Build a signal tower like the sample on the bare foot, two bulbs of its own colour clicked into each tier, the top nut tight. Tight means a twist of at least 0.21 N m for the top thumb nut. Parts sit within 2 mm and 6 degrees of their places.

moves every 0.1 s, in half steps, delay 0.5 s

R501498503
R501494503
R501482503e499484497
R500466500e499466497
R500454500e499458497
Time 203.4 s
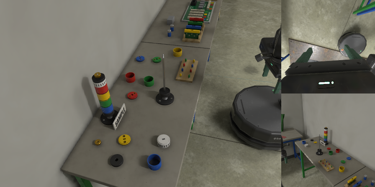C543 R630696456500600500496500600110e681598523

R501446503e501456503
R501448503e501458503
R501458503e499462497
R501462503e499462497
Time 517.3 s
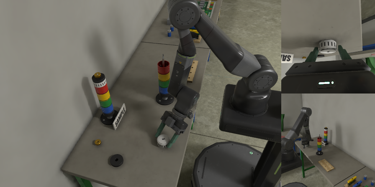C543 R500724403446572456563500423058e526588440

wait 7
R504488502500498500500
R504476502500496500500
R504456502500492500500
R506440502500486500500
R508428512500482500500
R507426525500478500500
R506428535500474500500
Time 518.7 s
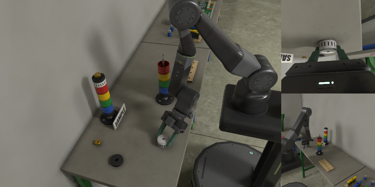C543 R501722404447572456564500423057e528586440

R508430543500474500500
R509432545500474500500
R510434543502476501500
R507434540502478501500
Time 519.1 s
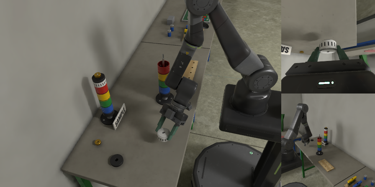C543 R502709405452572449573500431057e546572439

R506432537501480498500
R503430538501482498500
R505428539500482500500
R507430538499482502500
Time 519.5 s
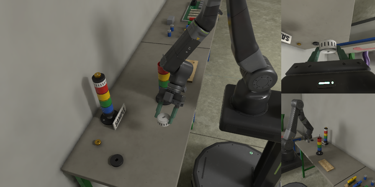C543 R503694415463571441585500447057e562563443

R507432540498482499500
R505434544498482499500
R503436547500482500500
R506438551500480500500
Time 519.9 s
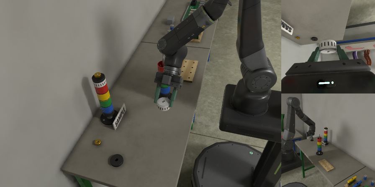C543 R504678423472572437592500460057e575559444

R509444554500480500500
R507450560500480500500
R505452563500478500500
R504460567498478499500
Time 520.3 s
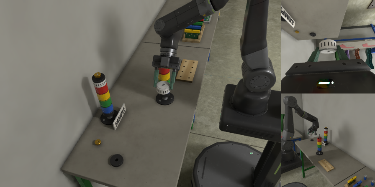C543 R505663433481572433596500473057e581558445

R505468570498478499500
R507480575500478500500
R508490578500480500500
R506498572500484500500
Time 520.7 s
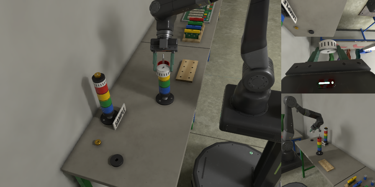C543 R507650448493572431600500490057e580558448

R505504563500488500500
R505510544
R505514524500496500500
R503514508
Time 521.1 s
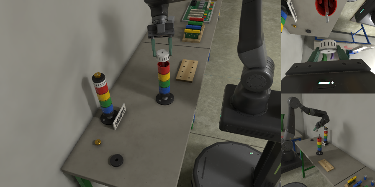C543 R508645464504572430600500506057e573561455

R503512499502500501500
R503510497
R502508496
R502506496
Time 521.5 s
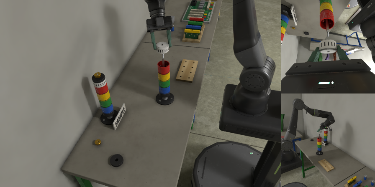C543 R508646474508571430599500512057e568564461

hold
hold
hold
hold
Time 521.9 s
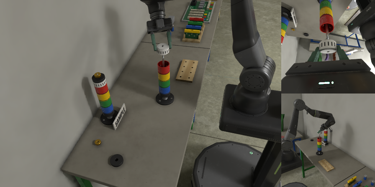C543 R509649475508572431599500513057e567564461

hold
R502500496
hold
hold
R503498499
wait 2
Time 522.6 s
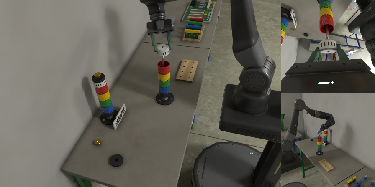C543 R509650475508572431599500512057e567564461

hold
hold
hold
hold
R503500499
hold
R503500499
R503500499
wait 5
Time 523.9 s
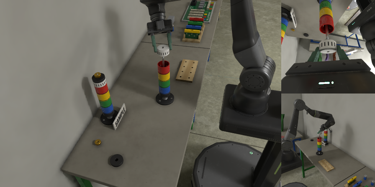C543 R509650475509572431599500512057e567564461

hold
hold
R503500497
hold
R503502499
R503504499
R503504499
R503504499
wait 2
R501500498
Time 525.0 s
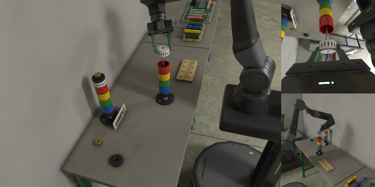C543 R509651475508572431599500512057e567564462

hold
hold
hold
R503500499
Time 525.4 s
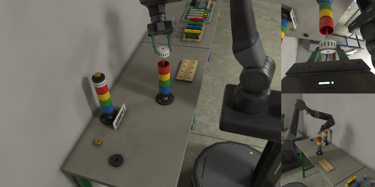C543 R509652475508572431599500512057e567564462

R503502499
R503506497
R503508497
R501510498
R501510498
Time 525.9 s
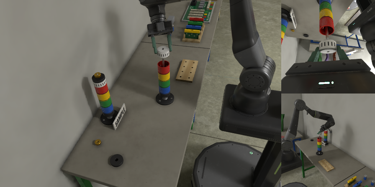C543 R509652475508572431599500512057e566564462

R501506498
R503502499
R503500499
hold
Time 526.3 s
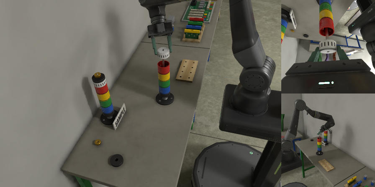C543 R509654474508572431599500512057e566565462

hold
hold
hold
hold
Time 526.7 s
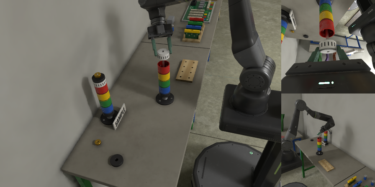C543 R509656474508572431599500512057e565565463

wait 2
R501500498
R501502498
R501502498
R503502499
R503504499
R503504499
R503504499
R503504497
R502504496
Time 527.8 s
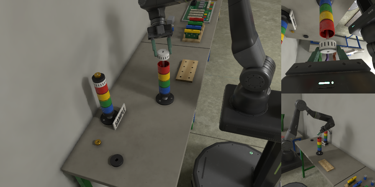C543 R509656474508572431599500512057e565565463

R501504498
hold
R502502501
hold
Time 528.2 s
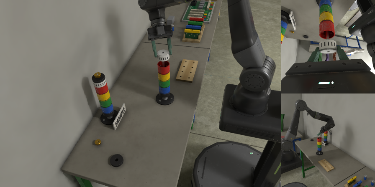C543 R509657474509572431599500512057e564565463

R501498498
hold
hold
R503500499
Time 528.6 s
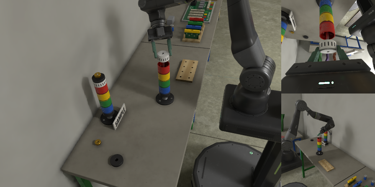C543 R509658474509572431599500512057e564566463

R503502499
R503506499
R503508499
R503510499
R503512499
R503512499
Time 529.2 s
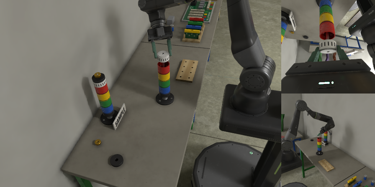C543 R509659474508572431599500512057e564566463

R503512499
R500510500
R500510500
hold
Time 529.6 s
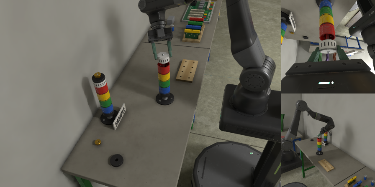C543 R509661474509572431599500513057e562566464

R501504498
hold
hold
hold
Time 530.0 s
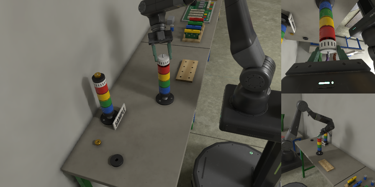C543 R509664474509572431599500513057e561567465

hold
hold
hold
hold
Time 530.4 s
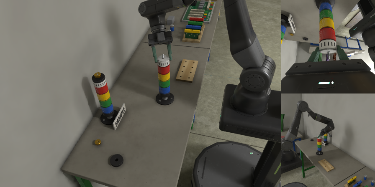C543 R509665474509572431599500513057e561567465

hold
hold
R503500499
R503502499
R503504499
R503504499
R503506497
R503508497
R503510497
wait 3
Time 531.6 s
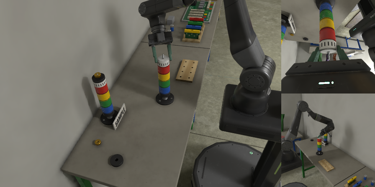C543 R509665474508572431599501513057e561567465

hold
hold
hold
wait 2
R503506499501500498506
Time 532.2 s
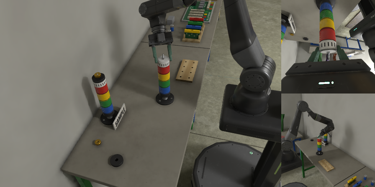C543 R509665474508572431599501512057e561567465

R503504499
R503502499498500499500
R503498497496500498500
R503498497496500498500
R502498496496500498500
hold
R502498494498500499500
R502500494
R504502495
R504504495
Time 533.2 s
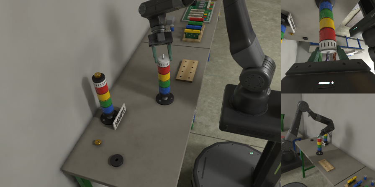C543 R509665474508570429599501512057e560568466

hold
R504504495
hold
hold
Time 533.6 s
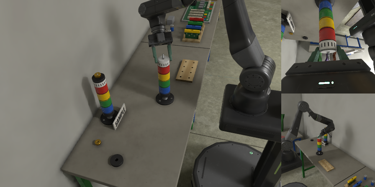C543 R509665474509569429599500512058e560568466

hold
hold
hold
hold
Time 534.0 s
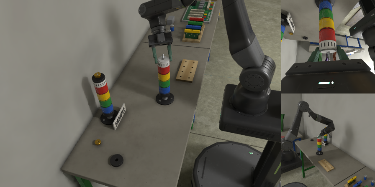C543 R509666474508569428599500512058e560568466

hold
R504504495500500500514
R504504495500500500506
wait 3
R501500498
R500498500500500500513
hold
hold
R503498497
hold
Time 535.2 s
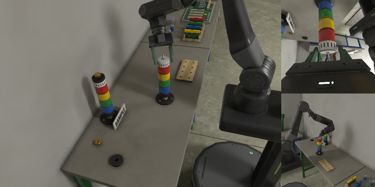C543 R509666474509569428599500512064e559568466

hold
hold
R503492499
R502484501
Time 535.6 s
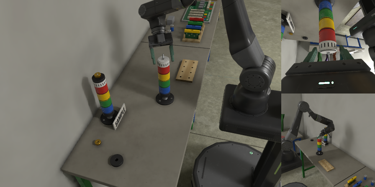C543 R509666474509569428599500512076e559568466

R502472501
R502462501
R502456501
R500456500
R501466498
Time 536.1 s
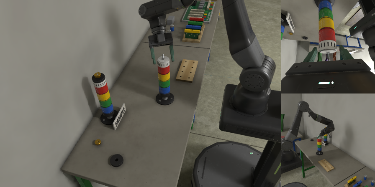C543 R509665474509569428599500512076e560568466

R501480498
R503490499
hold
hold
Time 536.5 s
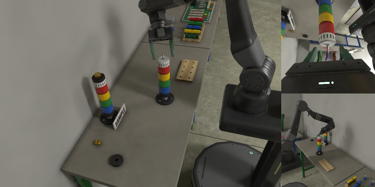C543 R509657474509569428599500512076e564566464

R501500498
hold
hold
hold
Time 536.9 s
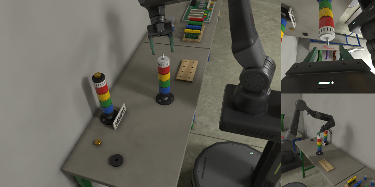C543 R509653474509569428599500512076e565565463

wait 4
R500492489501498503500
R499486478503496503500
R496476459505492504500
R491470441507488505500
R484476427509484508500
R479486419513482510500
R475502417515478511500
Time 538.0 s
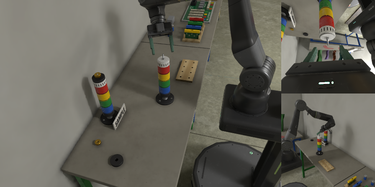C543 R508652473509570429599501513076e566564461

R472514420514476513500
R465524424514476513500
R462528427514476513500
R461530429516476513500
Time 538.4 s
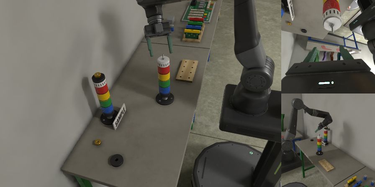C543 R505647460512575434597505524076e570561452

R462530431516476513500
R462532431516476513500
R461536433516476513500
R461540435514476513500
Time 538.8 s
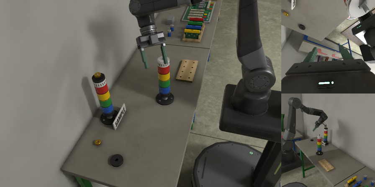C543 R498651442516583446590509542076e567562445

R457542438514476513500
R453544443513478515500
R452544444512480512500
R451548448512480512500
